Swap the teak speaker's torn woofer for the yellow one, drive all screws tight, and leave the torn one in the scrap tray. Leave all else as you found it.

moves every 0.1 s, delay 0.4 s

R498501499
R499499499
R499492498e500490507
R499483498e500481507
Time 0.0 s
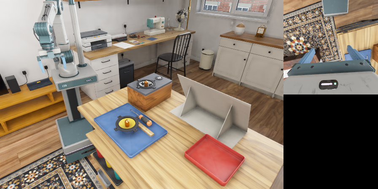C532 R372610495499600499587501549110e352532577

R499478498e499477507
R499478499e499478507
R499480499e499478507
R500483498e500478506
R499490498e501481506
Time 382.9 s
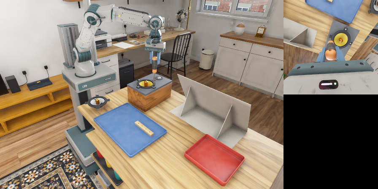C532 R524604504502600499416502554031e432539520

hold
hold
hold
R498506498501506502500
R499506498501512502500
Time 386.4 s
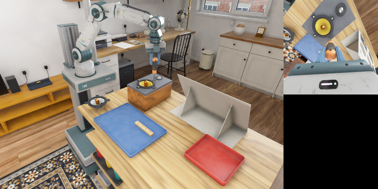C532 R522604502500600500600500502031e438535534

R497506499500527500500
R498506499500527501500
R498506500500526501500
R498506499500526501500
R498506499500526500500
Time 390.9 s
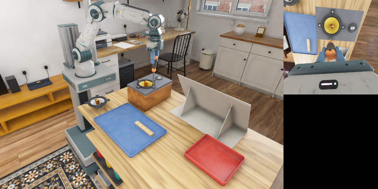C532 R522602503499600499546501589031e435535530

R499502498501452500500
R499502500500452499500
R499501501500451499500
R499501499500453500500
R499502499500462500500
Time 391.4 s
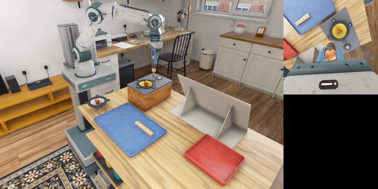C532 R523603503499600499457501590031e433537524

R498502500501472500500
R498501500500485500500
hold
hold
hold
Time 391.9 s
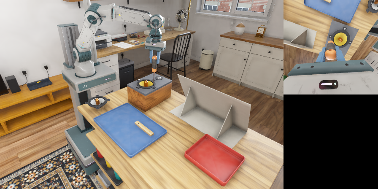C532 R523603505501600499406501535031e432539520

R498502497501500500500
R499503496
R499504497
R499504499
R498506499
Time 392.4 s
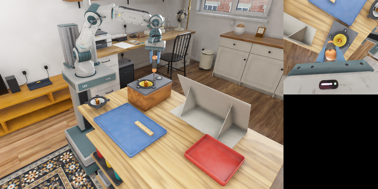C532 R524603504501600499405501531031e432539520

R499507499
R499508499500505500500
R499509499500512500500
R499509498501519500500
R500509498501524500500
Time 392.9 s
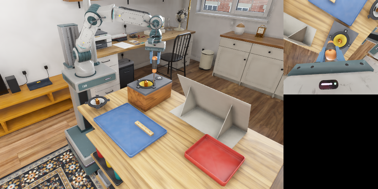C532 R524604504501600499405501531031e433539519

R500509498501526500500
R500509498500526500500
R500508498500526501500
R500508497501527501500
R499508497500527500500
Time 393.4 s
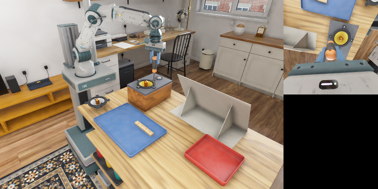C532 R524604504501600499422501563031e433538522

R499509498500527500500
R499509498500527500500
R499509498501527501500
R498506499501527501500
R498506499501527501500
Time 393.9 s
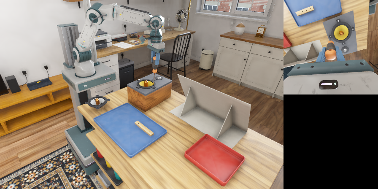C532 R524604503500600499461501592031e435537525

R498506499501526501500
R498506499501525501500
R498506498501521501500
R498506498501516501500e516510502
R498506499501509501500
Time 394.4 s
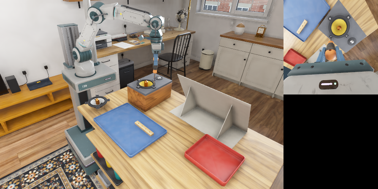C532 R524604502500600499510501599031e436536528

R498506499
hold
hold
R498506499501505501500
R498506499501512500500
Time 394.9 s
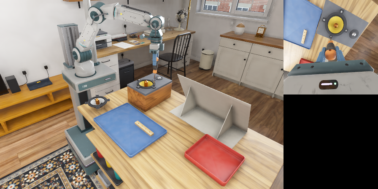C532 R524604502500600499534501594031e436537528

R498506499501519501500
R499506499500524501500
R499506499500526501500
R498506498501526500500
R498506498501527500500
R498505499500527500500
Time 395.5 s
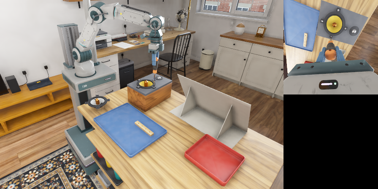C532 R523604502499600499553501585031e437536529

R499506499500526500500
R498506499501527500500
R498506498501527500500
R498506499500527500500
R498506499500528500500
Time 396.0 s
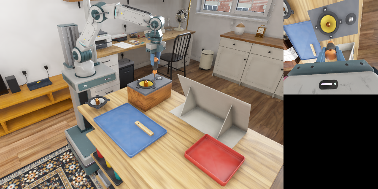C532 R523604502499600500587501550031e438536532

R498506499500528500500
R498506499500528500500
R498505499500527500500
R498505498500522500500
R498505498500517500500
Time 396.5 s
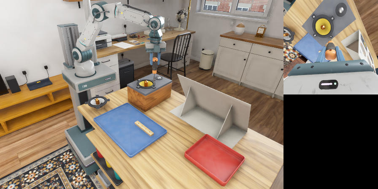C532 R522604502499600501600501498031e439535535

R499505498500510500500
R499505498500505500500
hold
hold
R498506499500507500500
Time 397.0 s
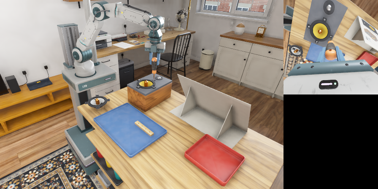C532 R522604502499600501594501466031e439535536

R498506499500512500500
R498506499500518500500
R498506499500523500500
R499506499500525500500
R499506499500525501500
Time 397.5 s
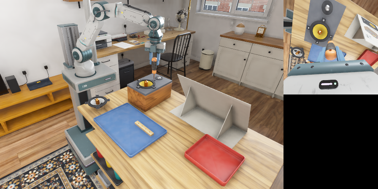C532 R522604502499600501592501460031e439535537

R499506499500526500500
R498506499500525500500
R498506499500521500500
R499506499500517500500
hold
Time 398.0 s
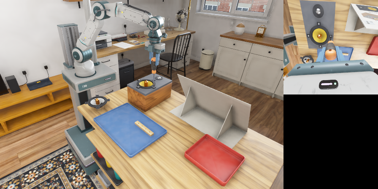C532 R522604503499600501570501429031e440534539

R499506499500506500500
hold
R499506498
hold
R499505498501500500500
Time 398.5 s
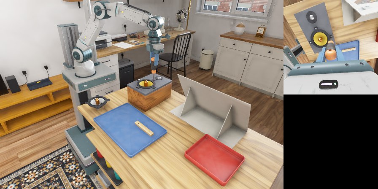C532 R522604503500600501551501414031e440534540

R499502499500497500500
R499495499
R497488500500497500500
R494486503500490499500
R491490507500480499500
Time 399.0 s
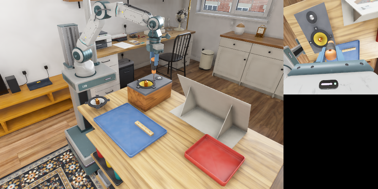C532 R522604503499600501552501415031e440534540

R491492510500467500500e499498502
R490493510500458500500
R488495511501454500500
R485498515501453500500
R484500517500453500500
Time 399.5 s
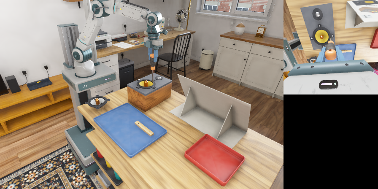C532 R518598507500600501581501441031e436531541

R484500517500453500500
R485500516500453500500
R485500515500452501500
R485501515501452501500
R486501515501453500500
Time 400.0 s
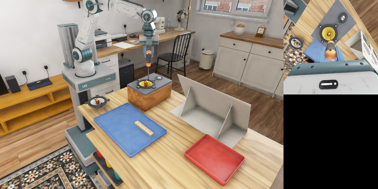C532 R512597514499600500599501517031e426525543

R487501513501453500500
R487500512500453500500
R488500511500453500500
R489501511500453500500
R491504508501453500500
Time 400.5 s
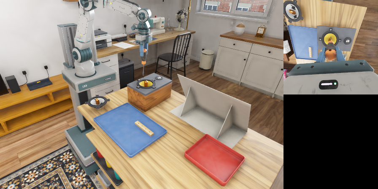C532 R504597523499600500539501592031e418522546

R492506505501453500500
R492507505500452500500
R493506505500452500500
R495506503500453500500
R497507499500455500500
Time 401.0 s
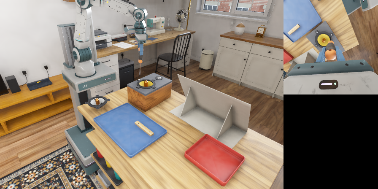C532 R501598528500600499461500592031e413520548

R497507499501463500500
R497507499501473500500
R498505499500485499500
hold
hold
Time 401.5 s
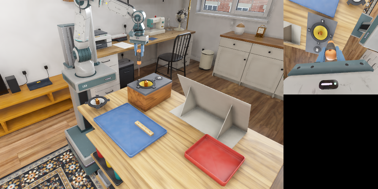C532 R500601530500600499406500533031e412520547

hold
R497502498
R496504498
R496505498
R497505498
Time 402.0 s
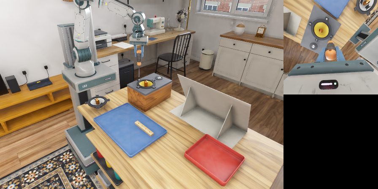C532 R500603531501600499402501520031e411520546

R498504499
R497504499
R498505498500505501500
R498505498501510501500
R498505498501516501500
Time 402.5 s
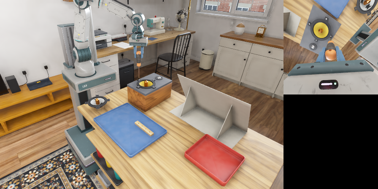C532 R499604530502600499402502520031e411520546

R498506498500521501500
R498506498500524501500
R498506498500525501500
R498506498500524501500
R498506497501524501500
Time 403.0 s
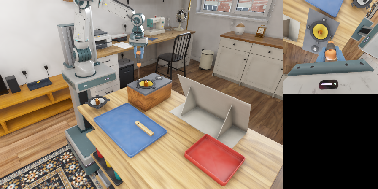C532 R500604530501600499411502545031e412520547

R498506497501525501500
R498506497501525501500
R498506498500525501500
R498506498500525502500
R498506497501525501500
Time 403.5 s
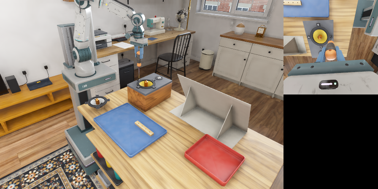C532 R500604529501600499435502576031e412519548

R498505497501526501500
R498506498500526501500
R498506498500526501500
R498506498501526501500
R498506498501525501500
